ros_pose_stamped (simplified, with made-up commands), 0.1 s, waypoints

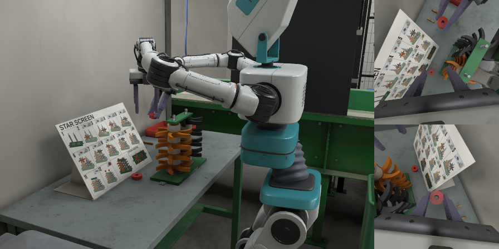R 589 -124 211, 25 43 -87, 87 -50 1, 43. L 530 61 281, 10 -15 -98, -84 -54 0, 65. Base. Camera -137 1348 630, 34 -90 -27, -93 -36 1
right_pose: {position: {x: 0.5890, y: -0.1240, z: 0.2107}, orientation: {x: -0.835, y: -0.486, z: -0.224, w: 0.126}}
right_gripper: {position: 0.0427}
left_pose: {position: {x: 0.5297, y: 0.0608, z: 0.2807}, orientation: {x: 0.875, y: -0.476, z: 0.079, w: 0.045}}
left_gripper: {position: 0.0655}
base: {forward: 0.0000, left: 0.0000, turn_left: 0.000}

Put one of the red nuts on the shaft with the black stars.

right_pose: {position: {x: 0.5538, y: -0.1161, z: 0.2407}, orientation: {x: -0.799, y: -0.542, z: -0.214, w: 0.146}}
right_gripper: {position: 0.0330}
left_pose: {position: {x: 0.5448, y: 0.0773, z: 0.2407}, orientation: {x: 0.911, y: -0.406, z: 0.066, w: 0.032}}
base: {forward: 0.0005, left: 0.0000, turn_left: 0.001}
